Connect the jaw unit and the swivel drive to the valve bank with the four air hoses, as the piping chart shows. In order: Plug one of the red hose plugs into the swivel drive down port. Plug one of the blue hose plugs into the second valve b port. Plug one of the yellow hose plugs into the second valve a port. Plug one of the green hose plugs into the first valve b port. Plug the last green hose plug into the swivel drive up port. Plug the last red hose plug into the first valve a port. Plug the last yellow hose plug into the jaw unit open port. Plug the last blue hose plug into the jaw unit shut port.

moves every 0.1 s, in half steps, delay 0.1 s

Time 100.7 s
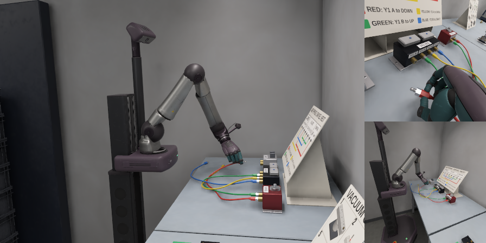C508 R566613667533595501513497401003t518534606i519557607m507545562r490543555l478542550e511497650

R516512406498560501500
R527526419498550501500m500500501
R536534439498536501500
R534534463497520499500
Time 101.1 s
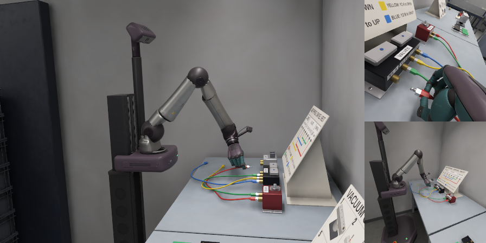C508 R569616651530595489479496402003t518534606i518557607m507545562r490543555l478542550e515501647

R527528480
R516516492
hold
hold
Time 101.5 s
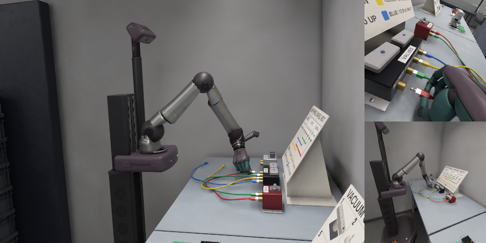C508 R574621648530595486473495404003t518534606i518557607m507545563r490543555l478542550e521507646

R497500499
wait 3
R504498499501500502500
R509498497501498502500
R515500495
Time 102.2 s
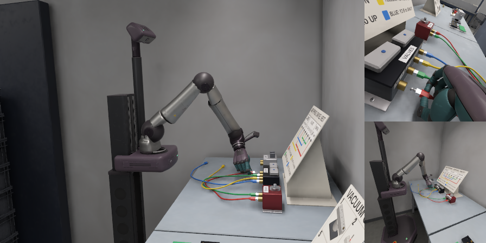C508 R574621648530595487473495404003t518534606i518557607m507545563r490543555l478542550e521507646

R515500495
R513500495
R511498496
R509498497
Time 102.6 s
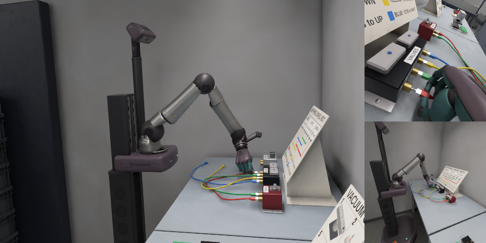C508 R577621647529595487474495404003t518534606i518557607m507545563r490543555l478542550e522508645

Rt502511493i502490496
Rt503513492i503488494
Rt503515491i503486493
Rt503517490i501483491
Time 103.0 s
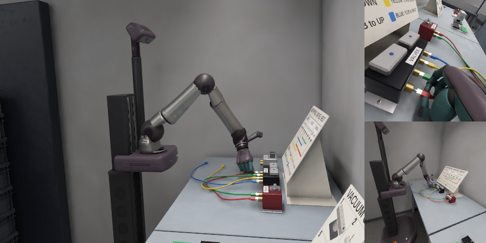C508 R578621647529595487474495404002t517534606i521558607m507545563r490543555l478542550e522509645

Rt503518489i498482488
R498498501t504519488i503481487
Rt504517490i503483490
Rt504513493i503487493m500500499
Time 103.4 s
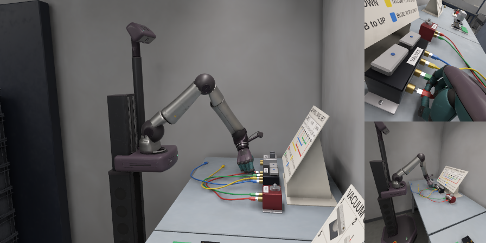C508 R578621647529595487474495404001t517535605i518557607m507545563r490543555l478542550e522509645

Rt503508496i502491496
R499500498500502500500t503507496
R504500499500506500500
R510500499500508500500t503509495i501490495m500500501
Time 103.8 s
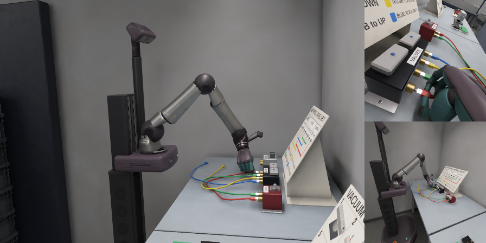C508 R578621647529595487474495404002t517535606i519558608m507545562r490543555l478542550e522509646

R515498499500510500500t503511494i501488493
R516498497500510500500t503513492i502486491
R520498495501510497500t504515491i503484490
R521498495501508497500t505517490i504482489
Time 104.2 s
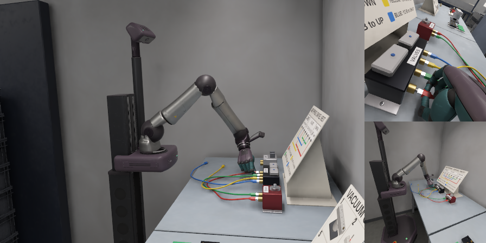C508 R579621647528595485469494405002t516535605i518558608m507545563r490543555l478542550e524511646

R522498497499508498500t506518490i504481488
R524498496500506500500t504518490i504480487
R522498497500506500500
R521498499502506499500t505517490
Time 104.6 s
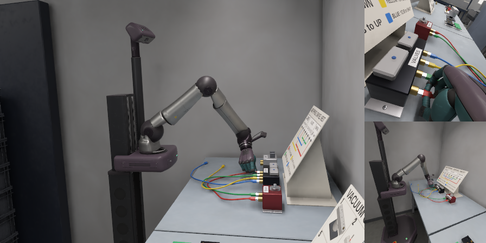C508 R581622647528595484464495407001t515536604i519558607m507546563r490543555l478542550e525512646

R521498499499506498500
R522498501
R522496501500504500500
R517496500502500499500
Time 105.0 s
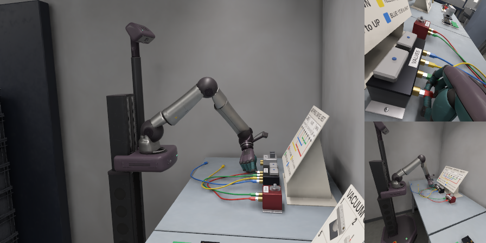C508 R581622647527595482460494408000t513537603i519558608m507546563r490543555l478542550e526513647

R506496500502490499500
R497496499500482500500
R489496500501478502500
R487496500501482502500
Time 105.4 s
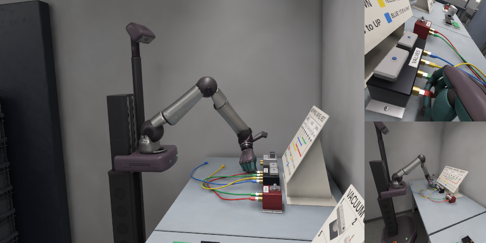C508 R581622647528595484463495407000t514537604i519558608m507546563r490543555l478542550e525512646

hold
hold
hold
R494494500t503514492i503483489
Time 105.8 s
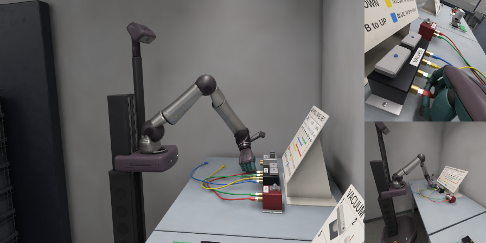C508 R580622647529595486471495404001t516536604i519558608m507546563r490543555l478542550e523510646

R494490500t501506497i501493496
R494480502t500499500i500501500
R492468503t500497501i500503500
R485448505500496500500t500495500i500504499
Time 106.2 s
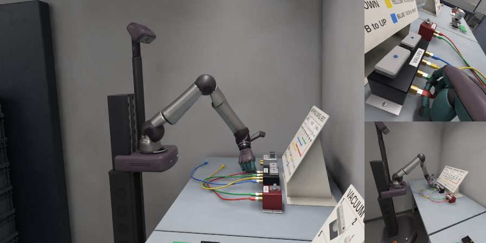C508 R580621647529595486471495404002t516535605i519559609m507546563r490543555l478542550e523509646

R477434512500490500500t500495501i499504499m500499505r500499502l500499501e456456494
R463442532500472500500t501497500m500499506r500498506l501498505
R451456553502456499500m499500506r500498505l500498504
R448480569502444499500t501500500m499500506r500498507l501498506
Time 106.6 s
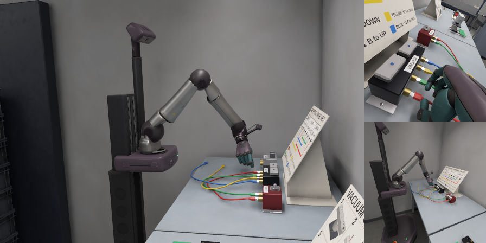C508 R577611650529595488477495403009t516530606i518564608m507544567r490542558l478541552e516502645

R450496575503442501500m500499505l500500503
R454508575503440501500m500500502r500499505l500501503
R453508572503440501500m500500502r500500502l501500502
R451508566503440501500m500500502l501499502
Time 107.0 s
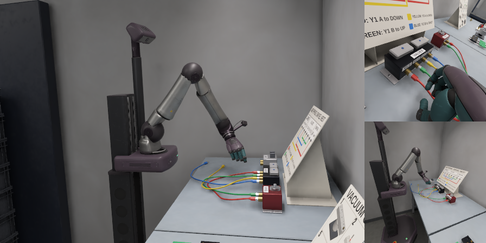C508 R568609663531595500512496401009t517530606i518565608m506544573r490540565l478540557e508495648

R450506564503440501500m500500502
R450504562503440501500m500500501
R450504564503440501500
R448504565503440501500
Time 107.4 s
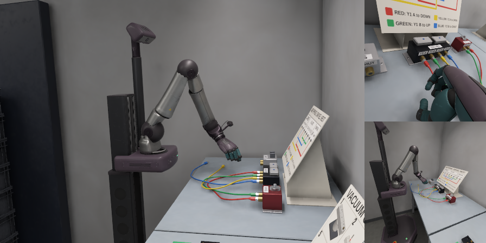C508 R560611675528595512547497412010t517530606i518565608m506544574r490540566l479539559e503491650

R447506567503440501500e482490496
R447510572503440503500e494496496
R448516575503442503500
R456524573503448501500
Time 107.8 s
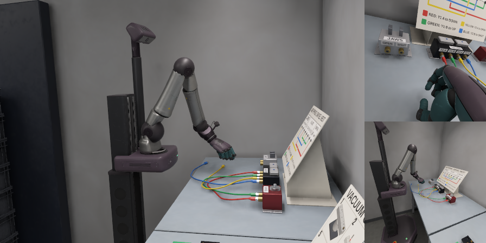C508 R551612688521595522576499435010t517530606i518565608m506544574r490540566l479539559e499489650

R466532565503458501500
R482534545503472501500
R495532527
R500520511
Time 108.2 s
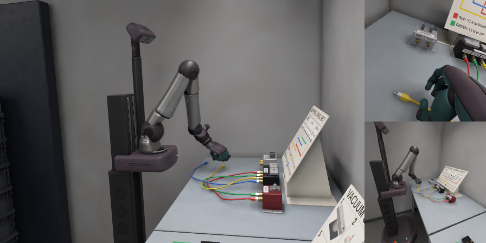C508 R545617700513595528590500457010t517530606i518565608m506544574r490540566l479539559e506493650

hold
hold
hold
R503510509499502498500t500496500i499503499
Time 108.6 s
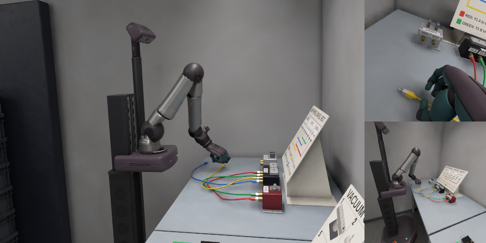C508 R545620701512595529591501459010t517530606i518565608m506544574r490540566l479539559e510496650

R509520520
R512530530499504498500i500503500
R512532528
R509530520
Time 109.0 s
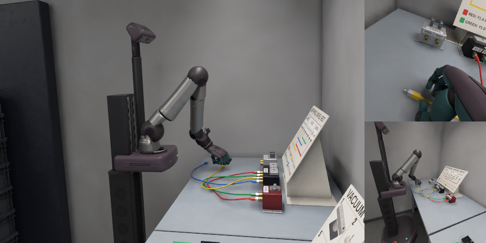C508 R547623705513595528591500458015t517526606i517568608m506544574r490540566l479539559e515500653

R505528513
R503522508
R501516502
R498508501
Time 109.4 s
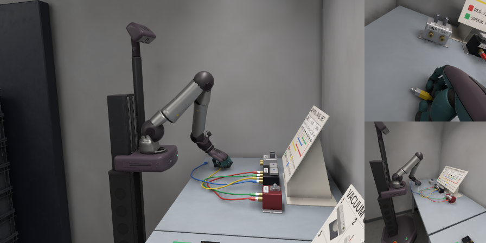C508 R548628707513595528590500457015t517526606i518568608m506544574r490540566l479539559e522506656

Rt500500501
Ri499500500
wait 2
Rt500504501i500496500
hold
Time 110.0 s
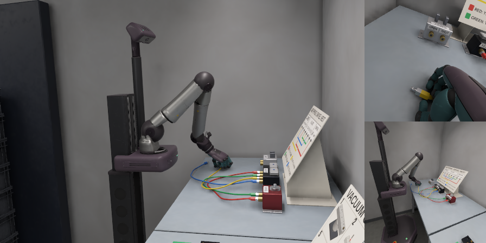C508 R548629707513595528590500457014t517526606i517568607m506544574r490540566l479539559e523507656

Ri500496501
Rt500503501i501496501
Ri501495501
Rt500498500i501495500
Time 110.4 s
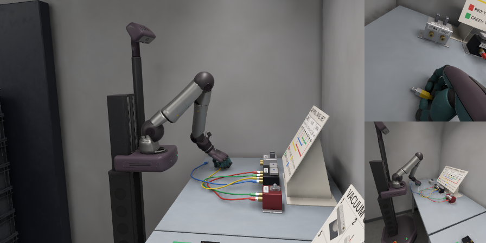C508 R548628708514595528590500457008t518530606i518563608m506544574r490540566l479539559e523507656

Rt499496500i500495500
Ri500495500
Ri500495500
Ri500496500
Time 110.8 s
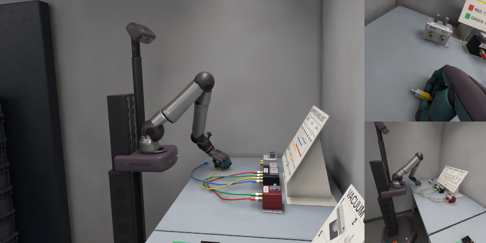C508 R549629707514595528590499457008t518528605i519557607m506544574r490540566l479539559e523507656

Rt500503500i501497499
Rt501512496i502491494m500500497r500500498l500500498
Rt502520492i504485489r500500497l501500497
Rt502520491i504483488m500500497
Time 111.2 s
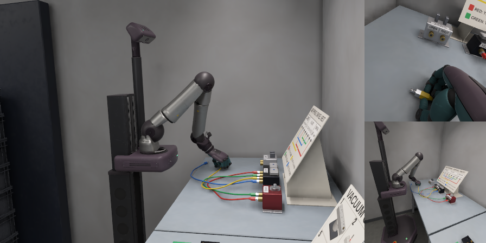C508 R548629708514595528590500457004t518531605i519556607m506544573r490540565l479539558e523507656

R499494498t502520490i504481488m500500497r500500497l501501497
R499482498m500500497r500500497
R502464499500508500500i505480487m500500497l500500498e473472497
R504448499500518500500t501515491i504482489m500500497r500501497l500500498
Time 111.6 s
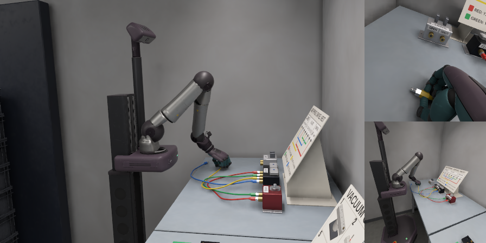C508 R548627708513595528590500457002t518533606i519556607m506544569r490540561l479540555e522506656

R516442497500534500500t501511493i503486492m500500497l500500498
R530446494500548500500t500507495i502489494m500500497r500501497l500501498
R542456494500558500500t500508494i502488493m500500497r500501497l500501498
R550468493500564500500t501511493i503486492m500500497
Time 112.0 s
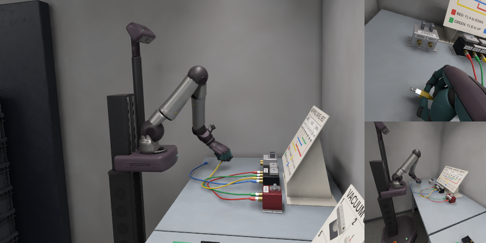C508 R552618707519595524579500438002t518533607i519556608m506544565r490541558l478540553e515499657

R552478492500564500500t501513491i503484490m500501498r500501499l500501499
R552486492500566500500t502511493i500486492m500501498r500501499l500501499
R550490493500564500500t502513492i503484491m500501499
R550492493500564500500t501509494i502488493r500501499
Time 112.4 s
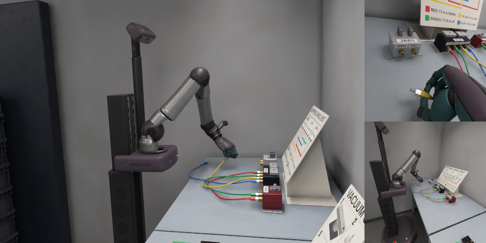C508 R562614705527595515549500413003t518533607i519556608m506545562r490542556l478542551e518501662

R552496492500564500500t500507495i502489495r499501499e540546524
R552500492500566500500
R555506489500566500500t501507495i499489494
R560510490499564498500t502509494i502488493
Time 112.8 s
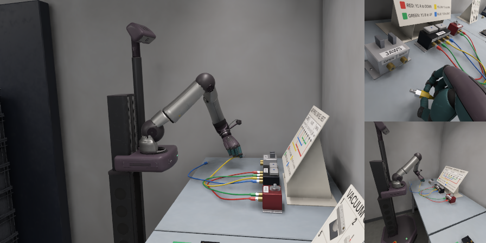C508 R572614704531595504511500401003t517533607i518556608m506545562r490543555l478542551e524508666

R561518487499558498500t502511493i503486492
R557526488499548498500t502509494i503488493
R547530488500532500500t502511493i503486492
R537528489t502513491i504484490
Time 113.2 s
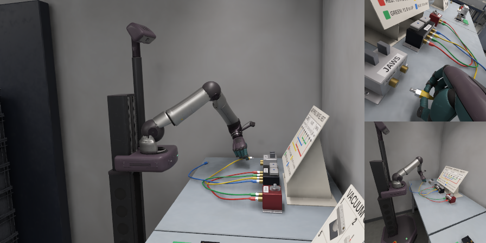C508 R583618702530595493477500403003t518533607i518556608m506545562r489543555l478542551e531519671

R523520492i503485491
R511510496t500508494i502489494
hold
hold
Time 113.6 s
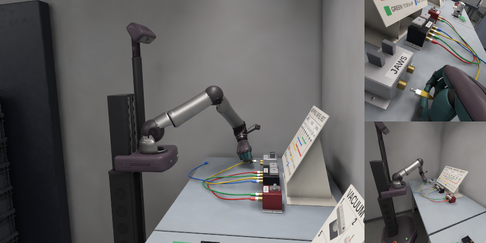C508 R587621700530595492473500404003t518533606i518556608m506545562r489543555l478542551e534524673

Rt501507495
hold
R501498496500502500500
R508498493500506500500
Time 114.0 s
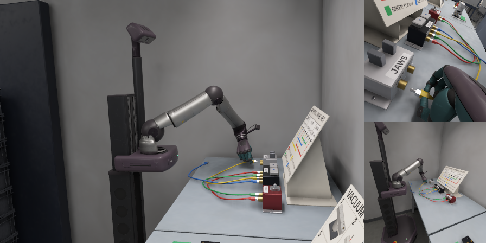C508 R587621701530595492473500404003t518533607i519556608m506545562r489543555l478542551e534524673

R514498491
R516498492501504497500
R513498493
R513498493
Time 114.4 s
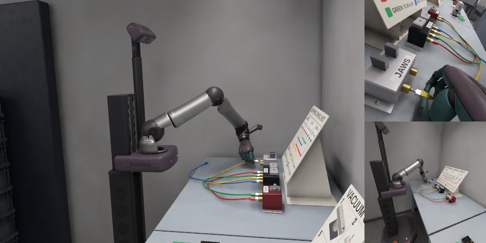C508 R590621699530595491470500404003t518533607i519556608m506545562r489543555l478542551e535525673

R509498495500500500500
R507498495t502510494i503487493
Rt502512492i503485491
Rt503514491i504483490
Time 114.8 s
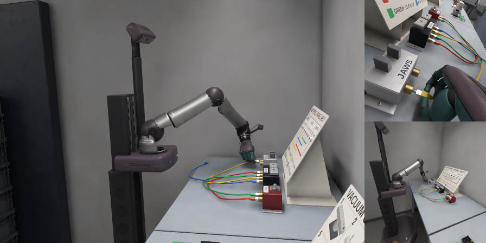C508 R591621699530595491471500404003t517533606i518556608m506545562r489543555l478542551e535526673

Rt503516489i504481488
Rt504518488i505480486
R506498498500502500500i505479485
R509498497500506500500t504518488
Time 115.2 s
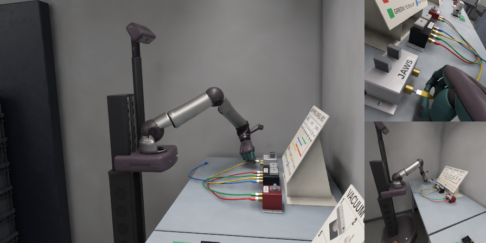C508 R591621699530595491470500404002t517534606i518556608m506545562r489543555l478542551e535526673

R513498495500510500500i505479486
R515498495500510500500
R517496494499510498500
R521498493499510498500
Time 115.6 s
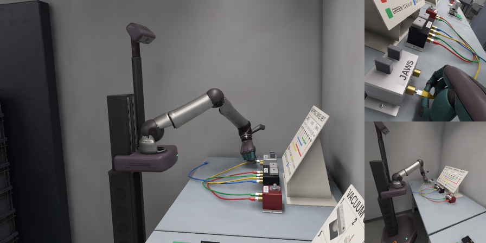C508 R592621699529595489466500406002t516535606i518557608m506545562r489543555l478542551e536528673

R523498492501510497500
R525498491502508499500
R523498492500508500500
R521496495500506500500
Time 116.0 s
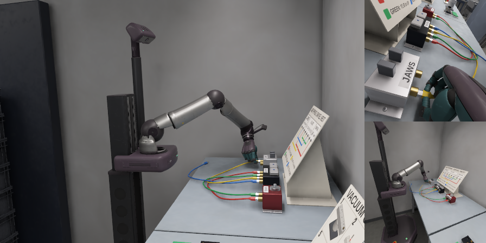C508 R593621699529595488461500408001t514535605i518557608m506545562r489543555l478542551e537530674

R521498495499506498500
R521498495502506499500
R524496496502506499500
R524496496500506500500
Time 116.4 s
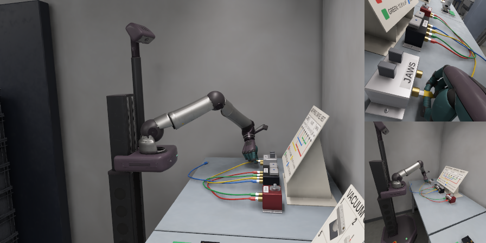C508 R594621699528595487457500410000t513536604i518557608m506545562r489543555l478542551e537531675

R518496496499500498500t507515491i505478485
R506496498499490498500
R497496497502482499500
R489496498500480500500
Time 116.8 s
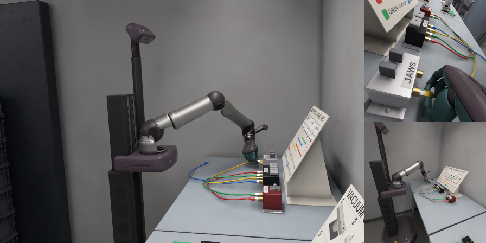C508 R594621699529595487459500409000t513537604i518558609m506545562r489543555l478542551e537531675

R486496496500484500500
hold
Rt504515491i504480486
Rt504516490i505479485
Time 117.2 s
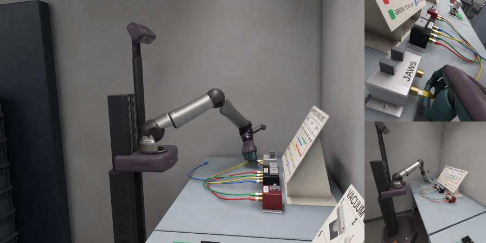C508 R593621699530595490467500406001t515535605i519557609m506545562r489543555l478542551e536528673

Rt504517489i505479484
hold
R494494500t502509495i502488493
R494492500t501500500i501500500
R494484500t500498500i500502500
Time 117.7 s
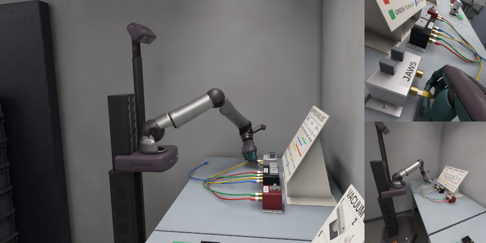C508 R593621699530595490467500406001t515535605i519557609m506545562r489543555l478542551e536528673

R494476500t500496500i499503499
R490460501500498500500t499490499i498511498m500499503r500499502l500499501
R482442504500496500500t500489501i498511498m500498507r500498506l501497503
R455436511500484500500t501495500i499507499m500499508r500499504l500499504
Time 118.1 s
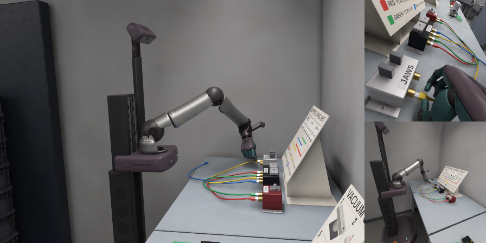C508 R592616699530595490467500405012t515528606i518565608m506545564r490542556l478541551e535525673

R416444521500466500500t502500501m500499507r501497504l501499503
R385462528500450500500i500499500m500500505r500499505l501500506
R371484532500440500500i500499500m500500504
R376498533501436502500
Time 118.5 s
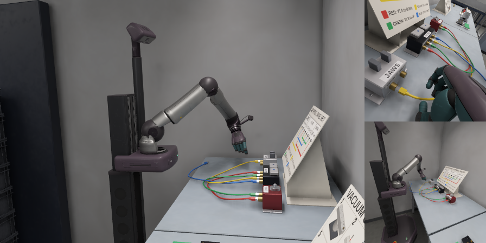C508 R578608703532595496489500401016t517525607i517569608m506543572r490539563l479539557e528513670

R382506531501436502500r500500502
R385508530499436503500r500500501
R387508529498436501500
R386510531500436500500
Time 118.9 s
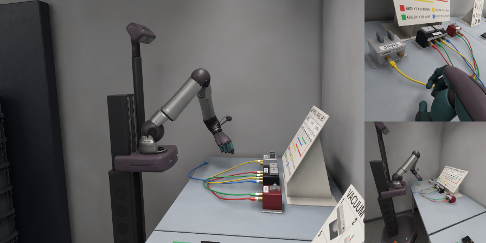C508 R557609710530595509528500404015t517526607i517568608m506544574r490540566l479539559e519502668

R386510531501436502500e469472502
R382512533501436502500e475480509
R377516537501434502500e484488520
R384524538500440500500
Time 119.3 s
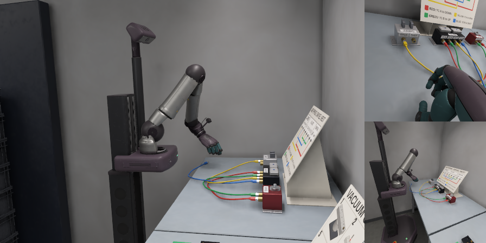C508 R537611716524595519563500422015t517526607i517568608m506544574r490540566l479539559e513497669

R406534539500452500500
R438538534500468500500
R471538525501482502500
R492528513
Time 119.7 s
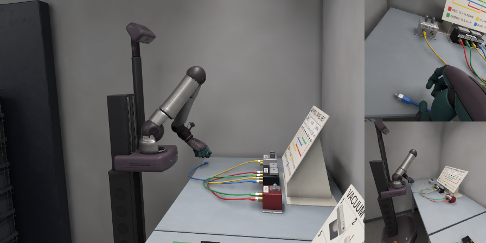C508 R522617723518595525582499442015t517526607i517568608m506544574r490540566l479539559e514499677

R501516504
R500506500500500500500
hold
hold
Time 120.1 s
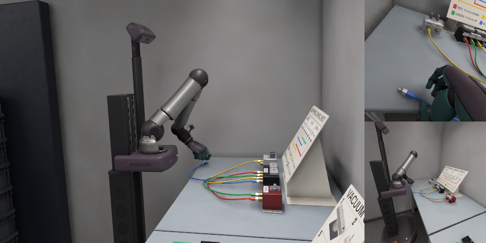C508 R522620724517595526583500444015t517526607i517568608m506544574r490540566l479539559e517502680

R505508509500502500500
R513518519500504500500
R517528526500506500500
R517530526500506500500
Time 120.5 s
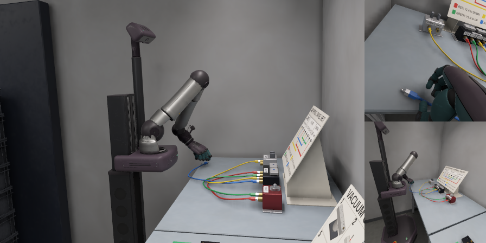C508 R523622726518595525582500443015t517526607i517568608m506544574r490540566l479539559e519504682

R513530519
R507526513
R504522505
R501516502
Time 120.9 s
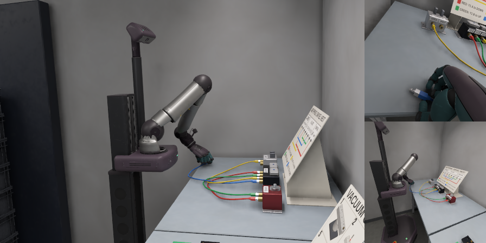C508 R525627730518595524581500441015t517526607i517568608m506544574r490540566l479539559e522510687

hold
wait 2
Rt501504500i501495500
hold
hold
